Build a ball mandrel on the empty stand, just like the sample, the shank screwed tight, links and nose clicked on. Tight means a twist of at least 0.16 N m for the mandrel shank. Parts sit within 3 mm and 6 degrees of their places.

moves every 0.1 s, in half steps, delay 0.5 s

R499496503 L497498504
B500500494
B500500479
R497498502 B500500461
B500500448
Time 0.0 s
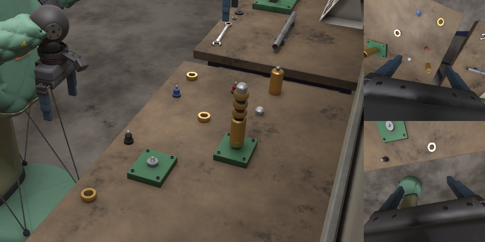C534 R426669513500600500468500405110e311644471 L540652625500600500532500595110e483616738

B500500445
L499496503 B500500449
B500500464
hold
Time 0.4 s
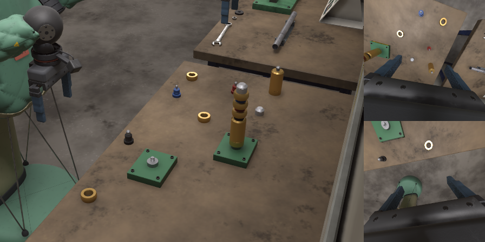C534 R418669508500600500463500407110e300644472 L537653613500600500537500593110e487616728

hold
hold
hold
hold
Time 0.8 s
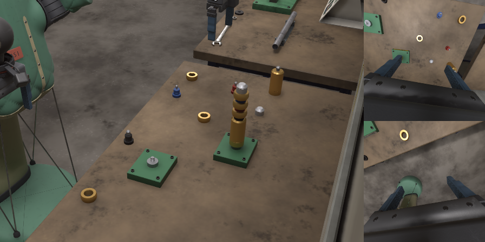C534 R395669497500600500451500413110e275644478 L528652585500600501549499587110e495616707

hold
hold
hold
R514500504506496499500e521502493 L516510516500492500496
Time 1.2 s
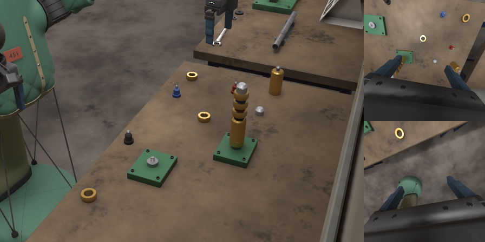C534 R395669497500600500450500413110e273644478 L528652584500600500550500587110e495616705

R530506504514490497494e533504489 L535524531500482500490
R550512504523484496500e545496486 L559542548500472500500
R562512504527478494490 L572552559500466500493
R567512506530476492500 L577558565500460500500
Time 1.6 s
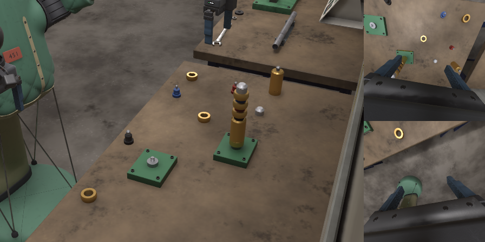C534 R394669497500600500450500413110e273644478 L528652584500600500550500587110e495616705

R567512506532478491496 L578560566499460498494e515536526
R569514505531478490500 L580558565499460498500e513534523
R566514504532478487497 L577554565499460498493e513534520
R566512504531478485500 L576556563500460500500e515536515
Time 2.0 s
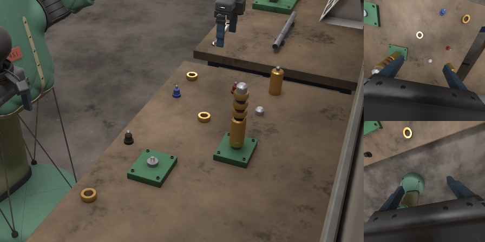C534 R404671497501599515460514410100e280644476 L538660592500600501534499594093e497620711

R566512504531480485496 L579558564500462500493e515538510
R569512505531482485500 L579558564500462500500e515538506
R570512502530482483496 L581560567499460498494e515538503
R568510503529482482500 L576556563499460498500e513536499
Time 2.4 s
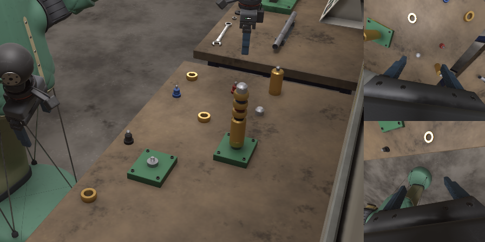C534 R418675497503593537476537410093e291642474 L555673605500600500505500600080e499626719

R565508502529482482500 L575556561499462498497e515540494
R555506504525486484500 L560542551500470500500e512534489
R539504504518490488500 L540528535500480500500e510526485
R517500502 L518512520499488498500
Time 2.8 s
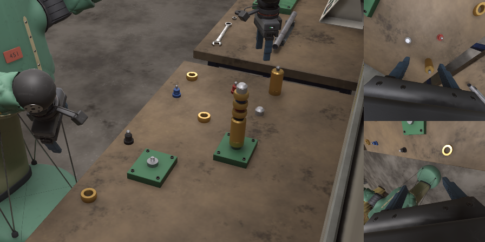C534 R432678498506582557493557418085e302643472 L571685617500600500478500598068e501632725

R505496504503498498497
R497496504500500500497
L499496503
R499498503500500500497
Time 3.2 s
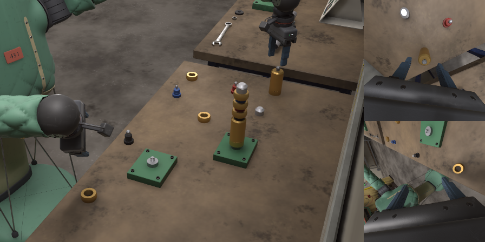C534 R444680498507570571508571430085e313646471 L584695627499600500457500590065e503637727

hold
hold
R499496503
hold
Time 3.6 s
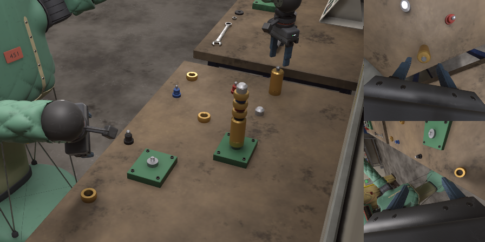C534 R445680498507569572510572431082e314646471 L584695628500600500455500589065e503638727

hold
hold
R499496503
R497494504
R496492505 L497496502
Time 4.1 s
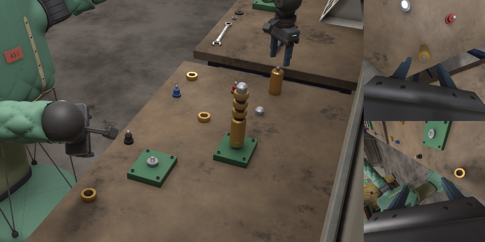C534 R445680498507569572510572431082e314646471 L585696628500600500455500589065e503638727

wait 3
L499514503
L499530503
L499544503
L499548503
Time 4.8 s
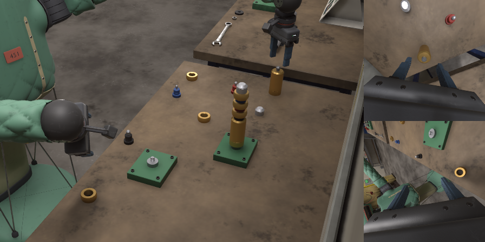C534 R444680498507569572510572431082e314646471 L584695628500600500455500589065e503638727

L499550503e512526477
L499550503e511524478
L498540501500500500500
L499534503500500500460
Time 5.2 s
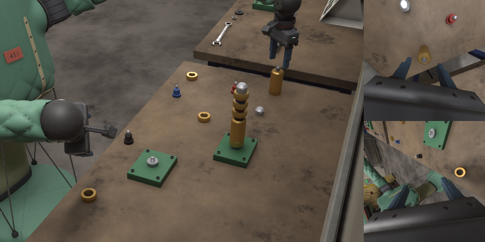C534 R444680498507569572510572431082e314646471 L584700628500600500455500589065e504640728

L499520503500500500460
L499508503500500500460
L499498503500500500460
L499498503500500500490
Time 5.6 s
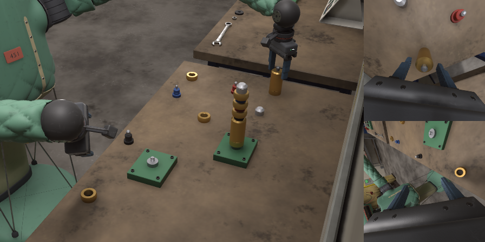C534 R444680498507569572510572431082e314646471 L584710628500600500455500589065e505644727

L499498503500500500490
L499498503500500500490
hold
hold
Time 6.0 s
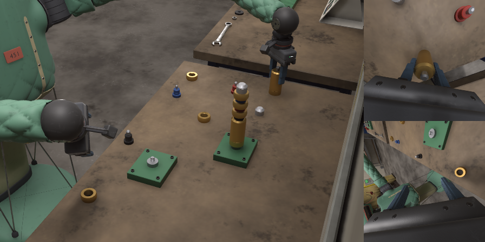C534 R444680498507569572510572431082e314646471 L584714628500600500455500589043e505645727

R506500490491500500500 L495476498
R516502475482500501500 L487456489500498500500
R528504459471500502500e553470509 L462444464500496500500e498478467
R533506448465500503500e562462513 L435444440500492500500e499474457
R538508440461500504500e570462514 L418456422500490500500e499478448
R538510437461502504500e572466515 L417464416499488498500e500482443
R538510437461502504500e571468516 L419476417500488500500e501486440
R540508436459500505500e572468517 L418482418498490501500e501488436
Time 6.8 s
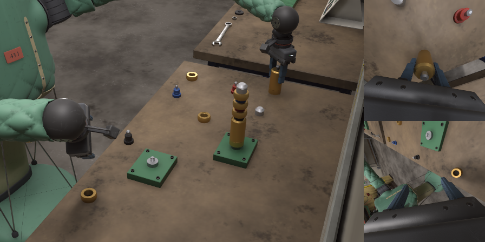C534 R447681494506574567509566426082e317644472 L583710626500600500454500589043e504643727

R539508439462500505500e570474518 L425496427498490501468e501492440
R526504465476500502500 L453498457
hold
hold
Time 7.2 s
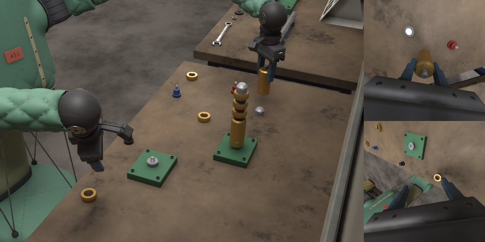C534 R455683482505589546507545411082e327636475 L567702610501600500448500585032e503636719

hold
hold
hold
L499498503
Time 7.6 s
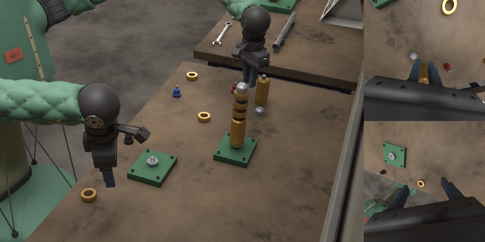C534 R462685472503596527507526404082e333632477 L555702597500600500443500582000e503633714

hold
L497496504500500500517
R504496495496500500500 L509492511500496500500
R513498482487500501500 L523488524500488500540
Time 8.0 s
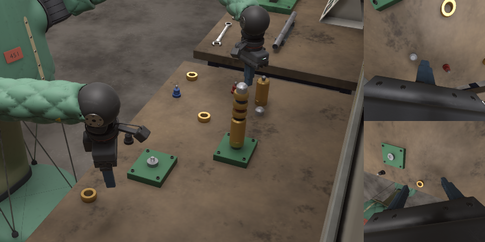C534 R461685472503596526507526404082e333632477 L555701598500600500443500582000e503633714

R523502464477500504500 L544482542500480500533
R532504450468500504500e563484518 L559476556500472500526e502506503
R531504453470500503500e561484519 L560474558500472500500e501504502
R522500462474500503500e552498512 L545478544499478498500e503506496
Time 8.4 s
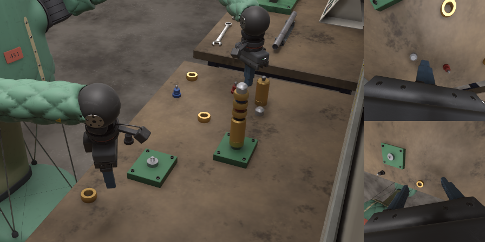C534 R461685472503597526507526404082e334632477 L555701598500600500443500582016e503633714

R512498477485500502500e539512504 L525486525499488498500e505510488
R503498489493500499500 L509492511
L500496504500498500500
hold
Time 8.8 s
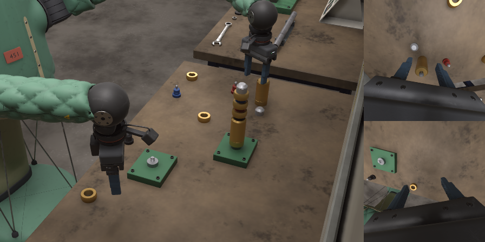C534 R467686463501600509507509401082e341628480 L565698606500600500431500572064e502633718

hold
hold
R500496504
R501496506 L500496504
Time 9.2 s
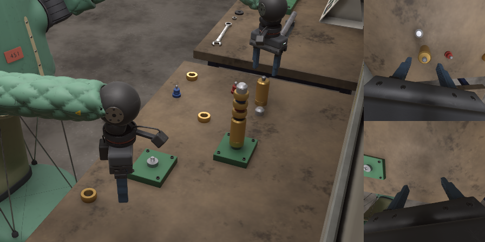C534 R469687459500600500507500400082e343629480 L570696611500600500426500567064e502633720

hold
R499496503
L497498504
hold
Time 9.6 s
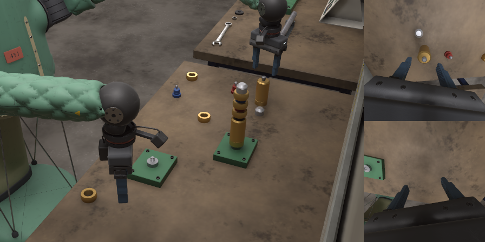C534 R469687459500600500507500400082e343629480 L570696611500600500425500566064e502633720

L499500503
L499514503
L499530503
L499544503
L498548501e511528478
L497550502e511528478
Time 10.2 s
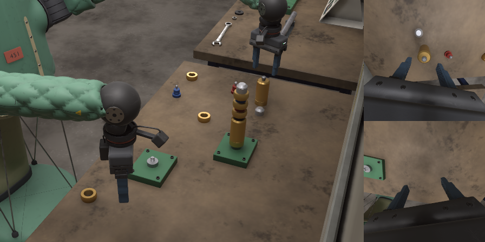C534 R470687459500600500507500400082e343629480 L570696611500600500425500566064e502633720

L497546502e512528480
L497540504
L499532503500500500460
L499520503500500500460
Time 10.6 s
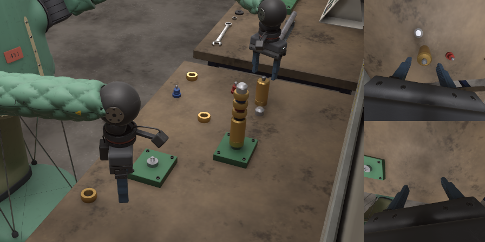C534 R470687459500600500507500400082e343629480 L570703611500600500425500566064e503636720

L498506501500500500460
R499496503 L498498501500500500460
L497498504500500500460
L497498504500500500490
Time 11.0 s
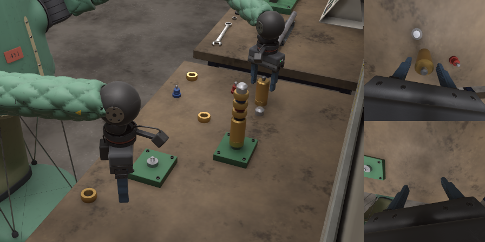C534 R470687459500600500507500400082e343629480 L570712611500600500425500566064e504640720

L497498504500500500490
L499498503500500500490
hold
hold
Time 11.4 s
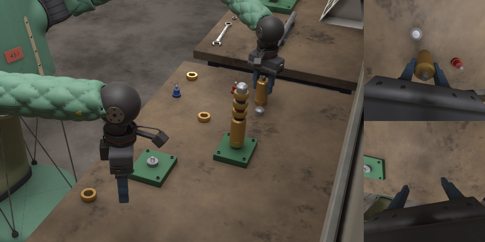C534 R470687459500600500507500400082e343629480 L570714611500600500425500566043e505640720

L495474498
L485452490
L462434464e495476462
L436428442499498498500e493468447
L419434424500496500500e494472435
L418446422e494480432
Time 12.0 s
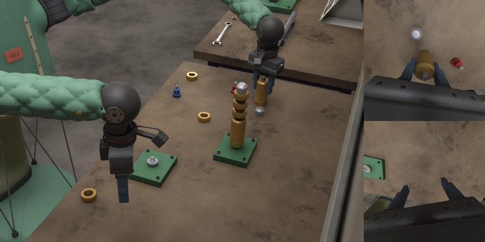C534 R470687459500600500507500400082e343629480 L570714611500600500425500566043e505640720

L419456419500498500500e494482428
L422458422500496500500e492482429
L420454423e490480425
L417454420e488482422
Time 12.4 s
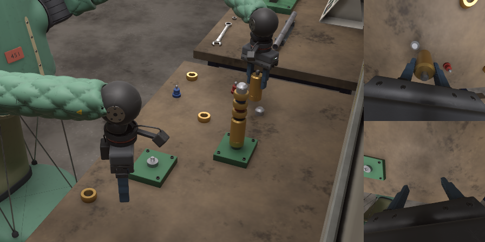C534 R470686459500600500507500400082e343629480 L559702600500600500424500565043e502633715

L419458424499498498500e487486423
L418462422499496498500e485488419
L418468422498496501500e483488416
L419474421498496501500e483492411
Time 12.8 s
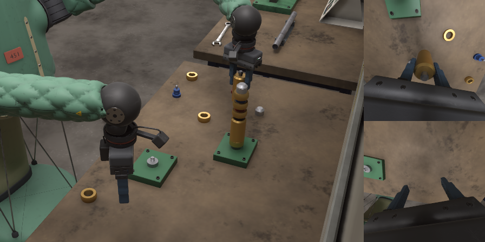C534 R470687459500600500507500400082e343629480 L543695583500600500423499563043e500627703

L416480419e481496408
L414484420500496500500e480502406
L414486420e477504405
L416490419500496500500e473506403
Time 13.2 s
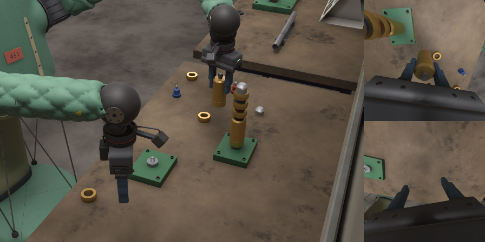C534 R470687459500600500507500400082e343629480 L526689566500600500421500562043e497621691

L417492420e470506405
L414492420e466508402
L417490420499498498500e464510403
L420490426500496500500e464514406
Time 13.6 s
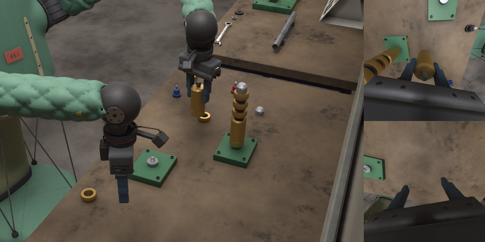C534 R470687459500600500507500400082e343629480 L509687549500600500420500560043e492619675

L434490438498496501500e467514420
L454492459
L479490482
hold
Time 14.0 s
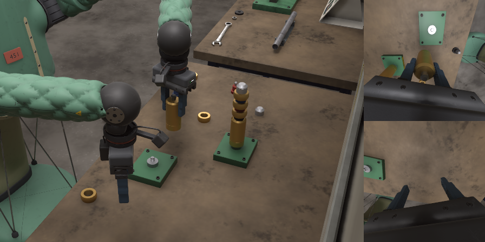C534 R470687459500600500507500400082e343628480 L492687531500600500419500559043e485617658

hold
hold
L499512503
L498534501
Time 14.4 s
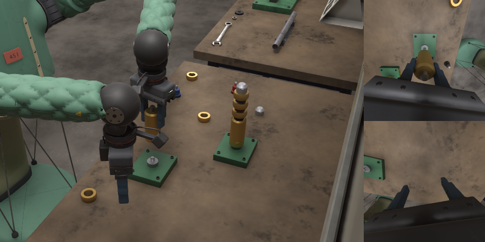C534 R470687459500600500507500400082e343628480 L482687521500600500418500557043e480617649

L499556503e508540473
L501558502e506538474
L499548503
L497528504
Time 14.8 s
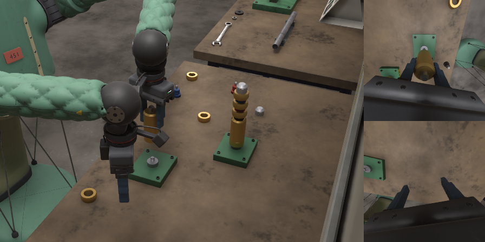C534 R470687459500600500507500400082e343628480 L482688521500600500418500557043e481618649

L497514504
L499508503
L499502503
hold
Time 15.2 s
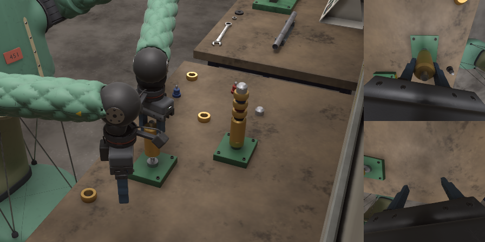C534 R470687459500600500507500400082e343628480 L482701521500600500418500557043e483623647

hold
L499496503500542500500
L499496503500586500500e515546485
L499496503500608500500
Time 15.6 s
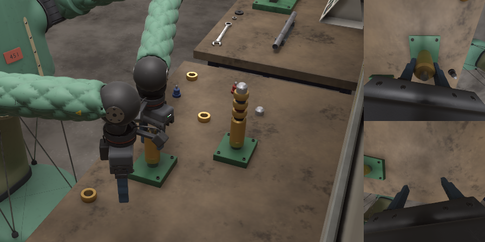C534 R470686459500600500507500400082e343628480 L482704521500600500418500557043e483624647

L499496503500610500500e515548485
L497496504500610500500
L497496504500610500500e510544485
L497496504500608500500
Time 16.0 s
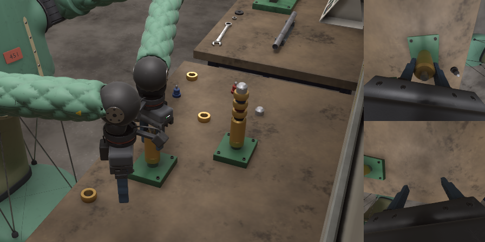C534 R470687459500600500507500400082e343629480 L482704521500600500437500578043e485627647

L497496504500608500500e509546483
L497496504500608500500e507542484
L498496505500610500500
L498496505500608500500e506542483
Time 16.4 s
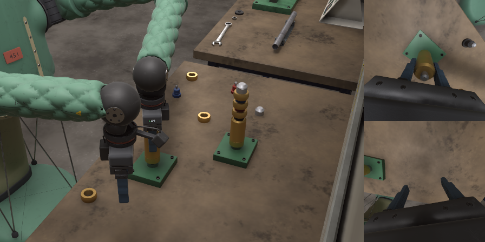C534 R470687459500600500507500400082e343628480 L482704521500600500511500599043e488634648

L498496505500608500500e505538484
L498496505500608500500
L498496505502608499500e502536483
L498494505502610499500e500534479
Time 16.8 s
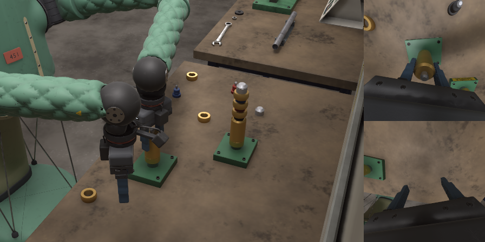C534 R470687459500600500507500400082e343628480 L482704521500600500577500563043e491640648

L500494504502610499500e499532482
L500494504500612500500e500532484
L500494504500610500500
L500494504500608500500e499530487
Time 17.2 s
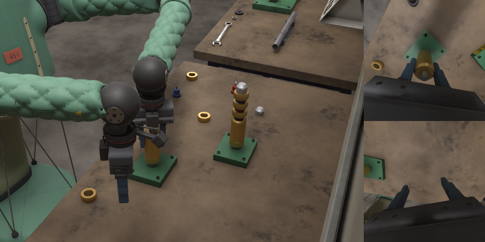C534 R470687459500600500507500400082e343628480 L482704521500600500600500492043e493645648

L500494504500610500500
L500494504500608500500e497526483
L500494504500610500500
L500494504500608500500e496524481
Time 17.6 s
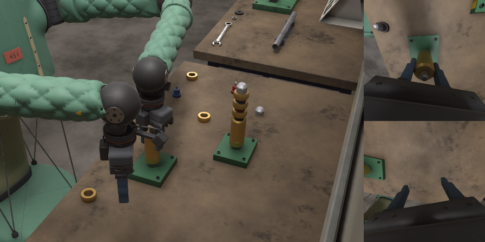C534 R470687459500600500507500400082e343628480 L482704521500600500565500424043e494649648

L502494503500610500500
L502494503500610500500e496520484
L502494503500610500500
L502494503500608500500e496522484
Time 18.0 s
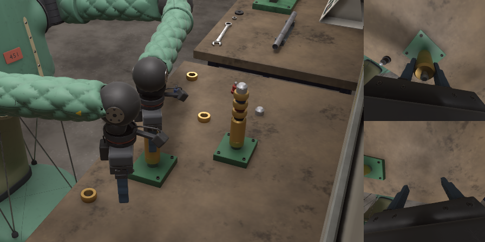C534 R470687459500600500507500400082e343628480 L482705521500600500493500400043e494653648

L501494502500602500500
L499494503500566500500e495518482
L499494503500526500500
hold
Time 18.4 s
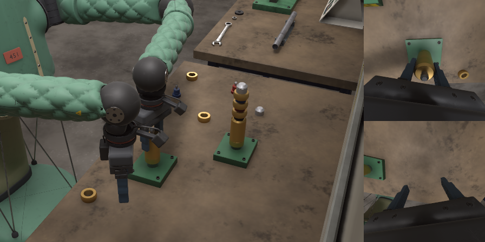C534 R470687459500600500507500400082e343628480 L482705521500600500425500434043e495656648

hold
L499500503500500500510
hold
hold
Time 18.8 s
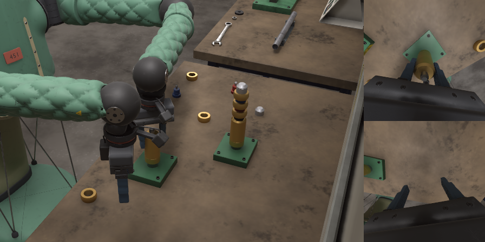C534 R470687459500600500507500400082e343628480 L482705521500600500403500477043e495658647

hold
L499498503500492500500
L499496503500454500500e493500488
L499496503500412500500
L499494503499388498500e492492490
